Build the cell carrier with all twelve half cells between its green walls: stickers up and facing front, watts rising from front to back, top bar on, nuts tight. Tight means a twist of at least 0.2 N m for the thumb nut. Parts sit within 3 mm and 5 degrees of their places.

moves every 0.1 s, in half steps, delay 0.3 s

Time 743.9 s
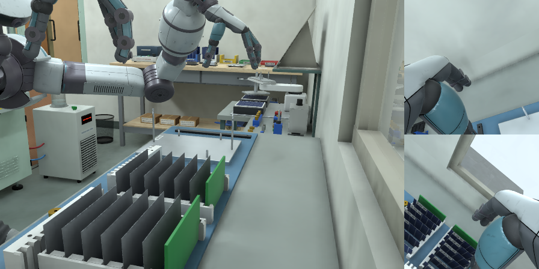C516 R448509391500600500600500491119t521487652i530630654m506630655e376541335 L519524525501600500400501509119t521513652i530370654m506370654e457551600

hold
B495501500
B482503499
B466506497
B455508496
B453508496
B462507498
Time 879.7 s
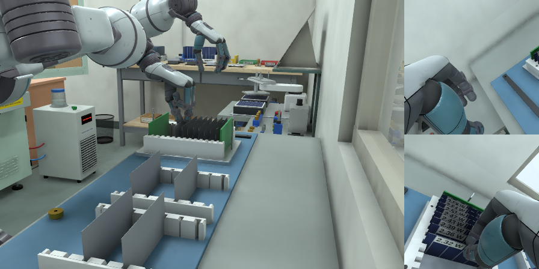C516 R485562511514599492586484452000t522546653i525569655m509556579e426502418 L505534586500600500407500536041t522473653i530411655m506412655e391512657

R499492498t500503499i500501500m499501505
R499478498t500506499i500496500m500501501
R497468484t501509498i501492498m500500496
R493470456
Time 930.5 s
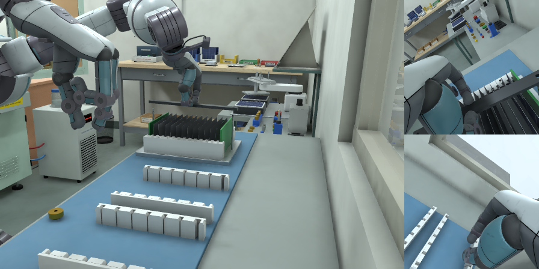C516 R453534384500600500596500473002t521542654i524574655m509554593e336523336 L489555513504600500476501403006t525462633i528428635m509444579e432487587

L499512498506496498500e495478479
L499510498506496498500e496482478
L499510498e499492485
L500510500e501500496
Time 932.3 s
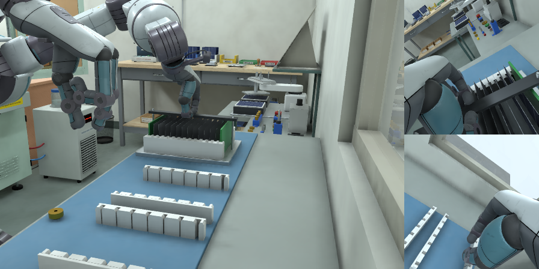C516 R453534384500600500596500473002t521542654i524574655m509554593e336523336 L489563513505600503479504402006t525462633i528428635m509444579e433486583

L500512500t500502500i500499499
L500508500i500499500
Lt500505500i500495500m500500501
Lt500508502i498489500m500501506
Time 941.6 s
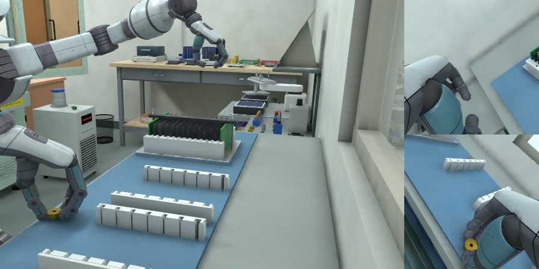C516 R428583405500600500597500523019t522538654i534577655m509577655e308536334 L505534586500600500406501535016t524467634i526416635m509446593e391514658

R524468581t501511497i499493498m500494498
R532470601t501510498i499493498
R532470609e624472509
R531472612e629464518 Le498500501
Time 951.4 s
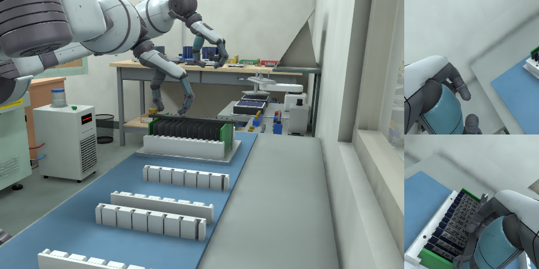C516 R475556515500600498596499472048t531526653i534594654m509594654e422499412 L505534586500600500406500535016t524467634i526416635m509446593e391514658

R477502544t496486502
R501504551t501488501
R525504540t506492501
R540504522t508498501
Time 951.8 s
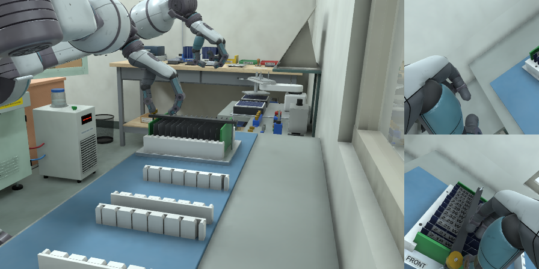C516 R468556513501600498596499472044t516529652i534594654m509594654e421498409 L505534585500600500407500535016t524467634i526416635m509446593e391514657

R543502495t508503501
R536502475t506508500
R519500457t502510500
R498500452t497512499
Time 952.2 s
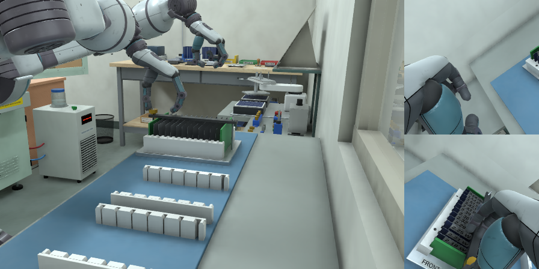C516 R471556521500600498596500473062t518512653i534594654m509594654e424498416 L505534586500600500406501535016t524467634i526416635m509446593e391514658

R475502458t493508499
R460502470t490503500
R453500498t488495501
R458500525t488488501
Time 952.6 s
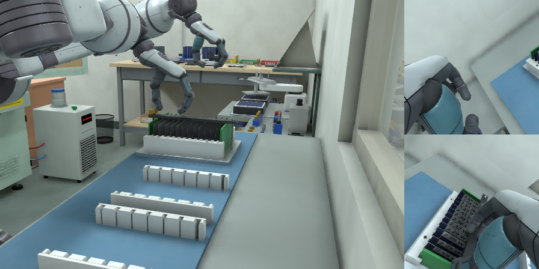C516 R475556516500600499596500472052t535522653i534594654m509594654e422499412 L505534586500600500406501535016t524467634i526416635m509446593e391514658

R476500547t491485501
R499502551t498485501e515490548
R525504540t504489501
R539506520t507494501
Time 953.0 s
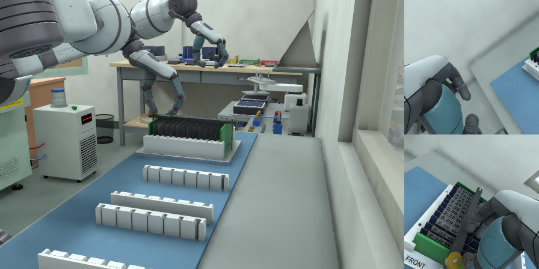C516 R469556512501600499596499472040t520534652i534594654m509594654e421499409 L506534585500600500407500536016t524467634i526416635m509446593e391514657

R543506495t508500501
R536504475t507505501
R519504457t504510501
R500504451t500513500
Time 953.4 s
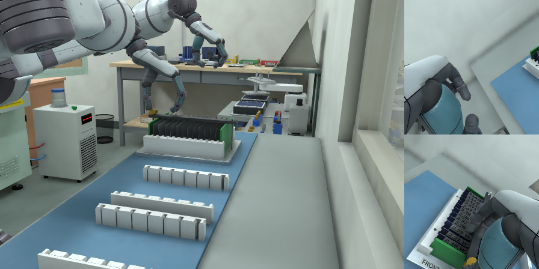C516 R471556521500600498596500473061t515512653i534594654m509594654e424498416 L505534586500600500406501535016t524467634i526416635m509446593e391514658

R478506457t494515500
R463506468t487516500
R460508489t478515499
R463508509t479509499
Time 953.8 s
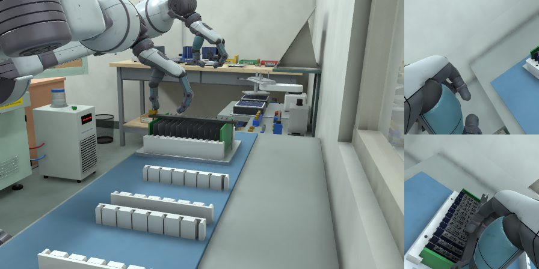C516 R475555516499600499596500472063t536511654i534594654m509594654e422499412 L505534586500600500406501535016t524467634i526416635m509446593e391514658

R469508521t479504499
R474506522t481499499
R484506514t482497499
Rt487495499
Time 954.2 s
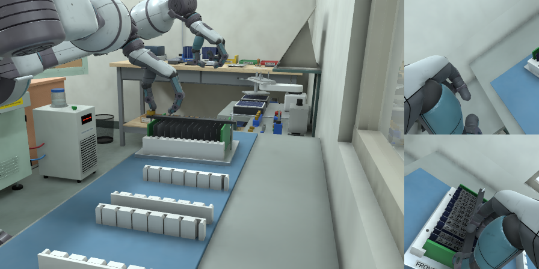C516 R468555515500600500596500471045t533529653i534594654m509594654e421498410 L505534586500600500406501535016t524467634i526416635m509446593e391514658

Rt494495500
Rt497495500
Rt500496501
Rt508497501 Lt500501501i500499502m500500501
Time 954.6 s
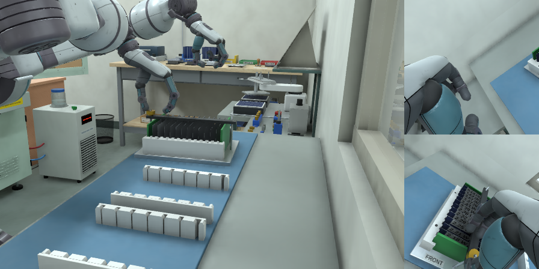C516 R465556518500600498596499472046t512527652i534594654m509594654e422498413 L505534586500600500406500535016t524467634i526416635m509446593e391514657

Rt511499501 Lt500508510i500489512m499498514
Rt509500501 Lt500523518i501472519m498485539
Lt499535517i505462514m499450555
Rt502500500 Lt500532509i507473505m501435544
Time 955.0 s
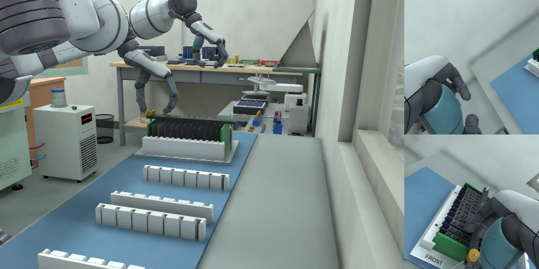C516 R465556518500600498596499472052t512522652i534594654m509594654e422498413 L505534586500600500406500535016t524467634i525415636m509446593e391514658

Lt499522501i507489500m502449519
Lt498510498i504496499m502470502
Lt498506498i502496499m501486499
hold
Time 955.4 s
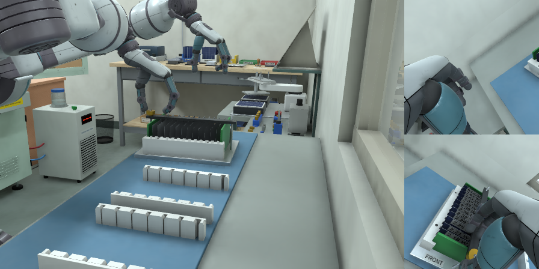C516 R465556518500600498596499472052t521522653i534594654m509594654e422498413 L505534586500600500406500535093t524502654i530376655m507401652e391514658

R499494498 L499502492t499494501i500506501m500507500
R499480492 L500504475500498500500t499489501i500511501m500512500
R498470471 L499510449t500487501i500512500m500512500
R496470440e469484443 L498514422500496500500t500489500i500510500m500510500
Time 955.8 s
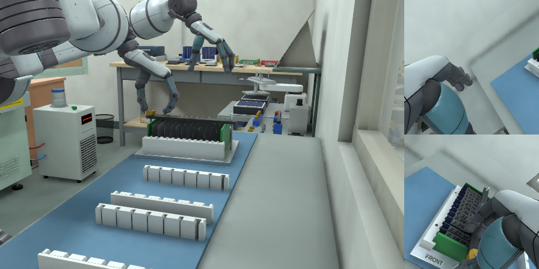C516 R465556518500600498596499473052t521522653i534594654m509594654e422498413 L505534586500600500406500535119t522513652i534371654m509370654e391514658

R493476409 L498518399501494502500t500489500i500510500m500510500
R492480388 L497518384500494500500t500489500i500510500m500511500e545480461
R491484380 L496520381500494500500t500489500i500511500m500511500e550480455
R491484378 L497522382t500489500i500510500m500511500e552480450
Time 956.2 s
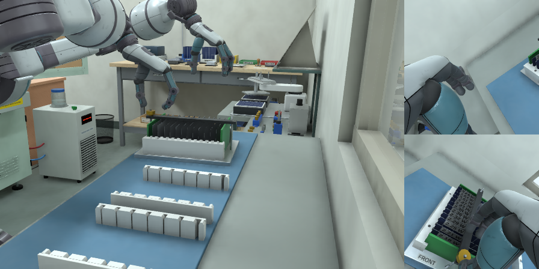C516 R464552513500600498596499473052t521522653i534594654m509594654e419496407 L505536577500600499406500534094t522499653i534385654m509385654e394513655

R490484381 L497522382500496500500t500490500i500511500m500510500e553478445
R490484381 L497522384500494500500t500491500i500511500m500510500
R491484380 L497520382500494500500t500491500i500511500m500511500
R491484380e415522411 L498522382500494500500t500491500i500505500m500505500e556484431
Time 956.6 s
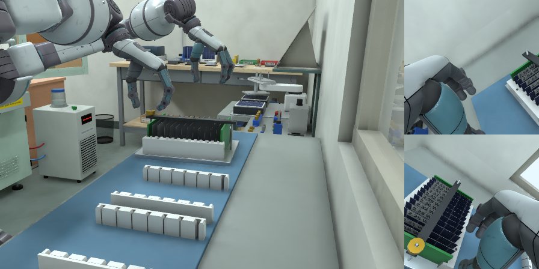C516 R462548493501600499596499473052t521522653i534594654m509594654e407497386 L505539557500600500405500530070t521487653i534397655m509397654e404509646

R491486380501500502500e411522417 L498522382t500498500i500504500m500505500e556482425
R490484381e409524422 L498520382499494498500t500497500e553482422
R490484383e409530428 L497520382499494498500t500499500m500501500e553486417
R490484381e409532435 L497522382500494500500t500492499i500504499m500503499e551488412
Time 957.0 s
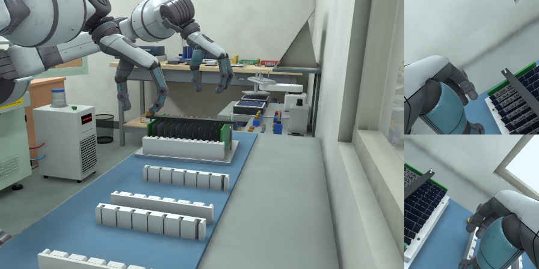C516 R460545466500600499596499473052t521522653i534594654m509594654e392502367 L504544530499600500404499526042t521474653i534412655m509411654e416506633

R491484380e409532441 L497520382500496500500t500498500i500501500m500501500e549488406
R491484380e409532447 L498520382500496500500t500497500i500502500m500502500e546490403
R491484380e411532453 L497520382499494498500t500502500i500498500m500499500e541490401
R490484381e414532461 L497522382499494498500i500499500m500499500e539494399
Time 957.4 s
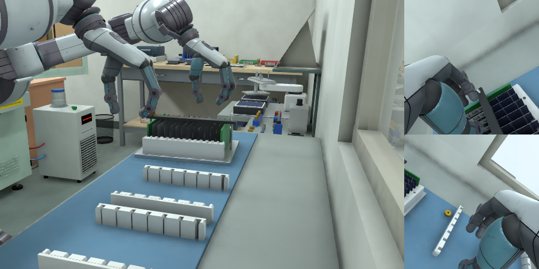C516 R458542442500600499596500473052t521522653i534594654m509594654e373507352 L503548507499600500403500523036t521471653i534414654m509414654e426503617

R491484380e418532465 L497522382499494498500e535496394
R490484383e422532470 L497522382e531500391
R492484382e427530475 L498526386500494500500e526504393
R492484388500500500500e438532480 L499532394499494498500e523510396
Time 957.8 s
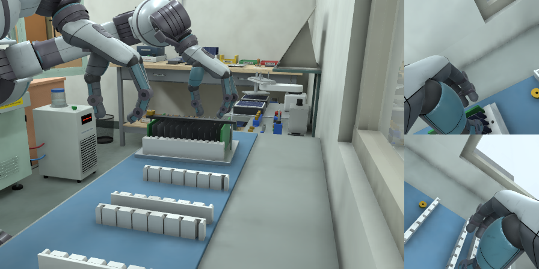C516 R456538418500600499596500473052t521522653i534594654m509594654e355513343 L503552483500600500402500519035t521470653i534414654m509414654e435501597

R492486401e452532485 L498544411499494498500e517516416
R495492425 L499554437
R497494456 L498562465
R500496483 L499568485
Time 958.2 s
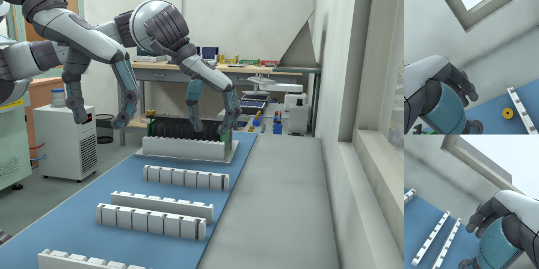C516 R454535394500600500596500473052t521522653i534594654m509594654e341520337 L502558460499600500401499515036t521470653i534414654m509414654e440501575

L499568498e509532495
L500558500e506522498
L500540500
L500520500
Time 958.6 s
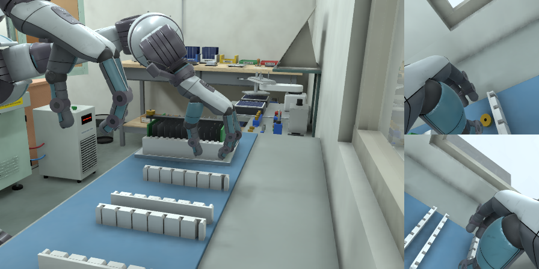C516 R453534384500600500596500473052t521522653i534594654m509594654e336523336 L502568451500600500401500514036t521470653i534414654m509414654e443507566

hold
L500500500
hold
hold
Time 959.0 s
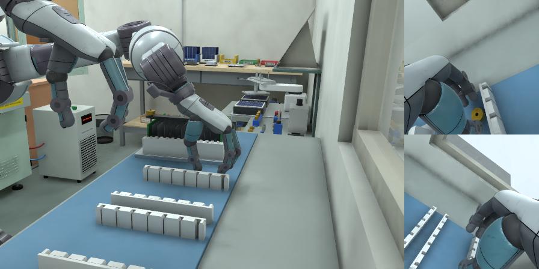C516 R453534384500600500596500473052t521522653i534594654m509594654e336523336 L502578451500600500401500514036t521470653i534414654m509414654e444511566

L500508500
L500518500
L498526501502502499500
L500526500
L500516500
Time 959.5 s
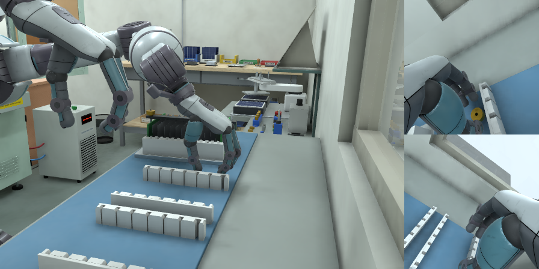C516 R453534384500600500596500473052t521522653i534594654m509594654e336523336 L502579451500600499401500514036t521470653i534414654m509414654e444511566

L500506500
hold
hold
Lt500498500i500502500m500502500
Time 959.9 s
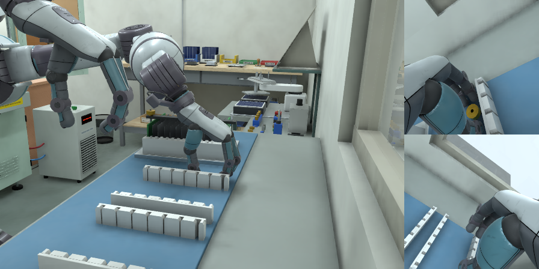C516 R453534384500600500596500473052t521522653i534594654m509594654e336523336 L502583451500600500401500515036t521470653i534414654m509414654e444514566

Lt500494500i500506500m500506500
Lt500491500i500509500m500509500
Lt500489500i500512500m500510500
Lt500490500i500505500m500504500
Lt500499500i500505500m500504500
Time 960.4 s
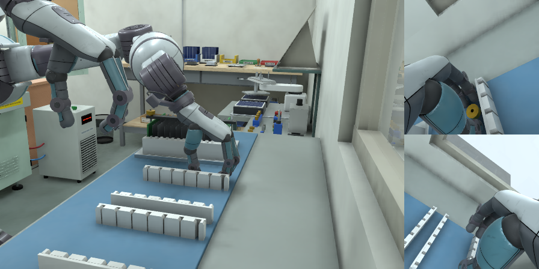C516 R453534384500600500596500473052t521522653i534594654m509594654e336523336 L502583451500600500401500514030t521467653i534417655m509418654e444514566

L502498499t500497499i499503499m500501500
L503484501500500500500t501492497i499505498m500504498
L502460506t501485496i499507498m500505498e494474506
L507436519t502485496i499507498m500506498e491462516
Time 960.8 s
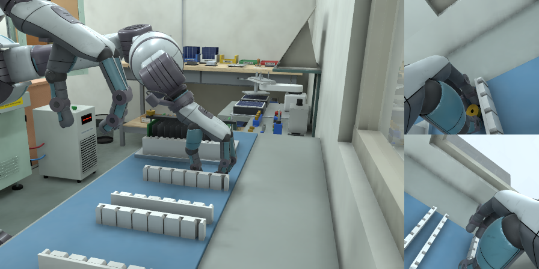C516 R453534384500600500596500473052t521522653i534594654m509594654e336523336 L502583451500600500401500515019t521464654i534424655m509424655e444514566

L511424538500494500500i499508498m500506498
L519426561500484500500m499507497
L526438580500476500500e486468545
L530448591500474500500e485470552
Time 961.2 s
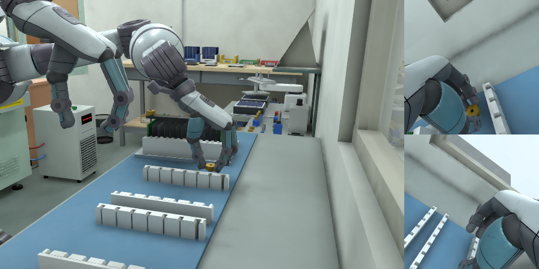C516 R453534384500600500596500473052t521522653i534594654m509594654e337523336 L503576452500600500401500515017t521462653i534424655m509424654e443510568

R500500500 L532454595500476500500e485474552
L530456597501476502500e485480552
L533456599501476502500e482478551
L532456597500476500500
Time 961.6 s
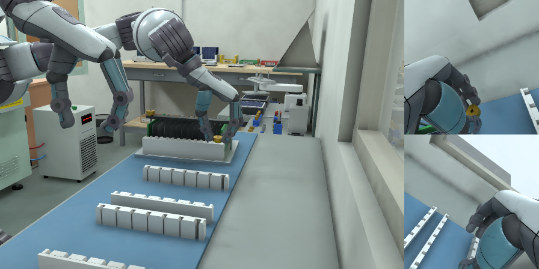C516 R453534384500600500596500473052t521522653i534594654m509594654e336523336 L508562469500600500400500499017t521462653i534425655m508425654e441503577

L531458593502474499500
L529466587502474499500e486488537
L524480574501478502500e487490530
L517500549
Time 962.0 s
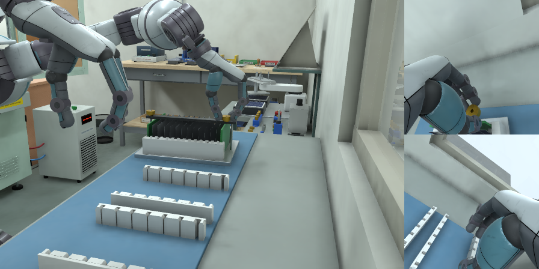C516 R453534384500600500596500473052t521522653i534594654m509594654e336523336 L514553489500600499402500482017t521462653i534425655m508425654e437499588

L509514526
L505512509502500499500
hold
hold
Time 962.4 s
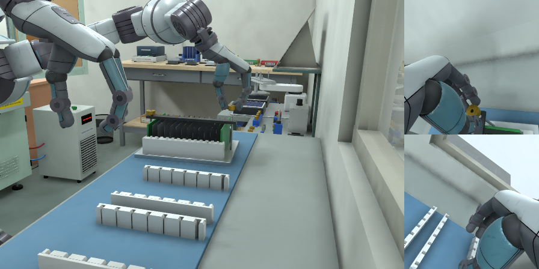C516 R453534384500600500596500473052t521522653i534594654m509594654e336523336 L519551502499600499404499470017t521462653i534425655m508425654e435498595

hold
L503504501
L504510501
L504512501
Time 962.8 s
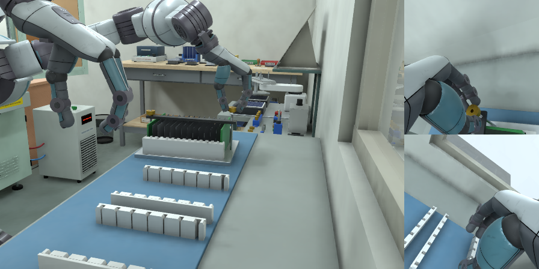C516 R453534384500600500596500473052t521522653i534594654m509594654e336523336 L519552502500600500404500470017t521462653i534425655m508425654e435499595

L502508499
L500506500
L500506500
L500510500
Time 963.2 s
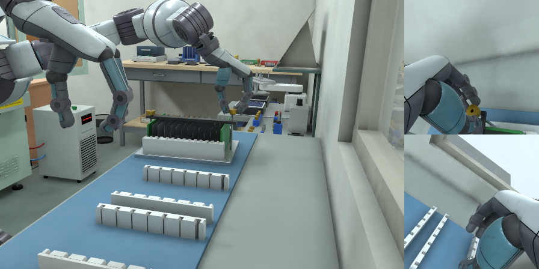C516 R453534384500600500596500473052t521522653i534594654m509594654e336523336 L520553503500600500404500470017t521462653i534425655m508425654e435500595

L502512499
hold
hold
hold
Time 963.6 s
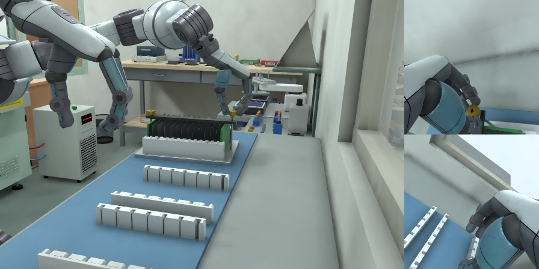C516 R453534384500600500596500473052t521522653i534594654m509594654e336523336 L520555502500600500404500470017t521462653i534425655m508425654e435500595

L500504500
L500506500
hold
hold
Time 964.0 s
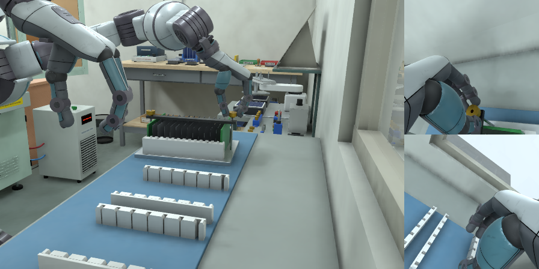C516 R453534384500600500596500473052t521522653i534594654m509594654e336523336 L520555502500600500404500470017t521463653i534425655m508425654e435501595

hold
L503502501
L503504501
L500506500
L500508500500504500500
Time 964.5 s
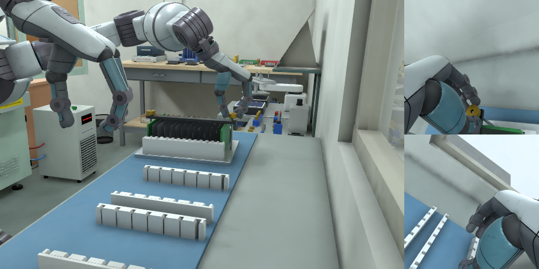C516 R453534384500600500596500473052t521522653i534594654m509594654e336523336 L519556502500600500404500470017t521462653i534425655m508425654e435501595

L502508499500528500500e492506526
L503504501500556500500e486514550
L501504502500574500500
L503504501498572501500i498507497m500504498
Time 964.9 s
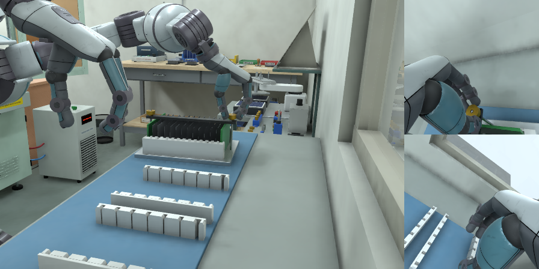C516 R453534384500600500596500473052t521522653i534594654m509594654e336523336 L519557502500600500404500473017t521463653i534426655m508426654e436502596

L503504501498548501500
hold
hold
hold
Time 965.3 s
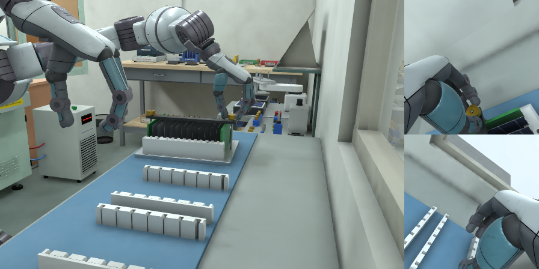C516 R453534384500600500596500473052t521522653i534594654m509594654e336523336 L520557502500600501402500518017t522463653i534426654m508426653e433506605

hold
Lt500492498i499504499m500502499
Lt499500500i500501500m500501500
Lt500501500i500499500m500499500
hold
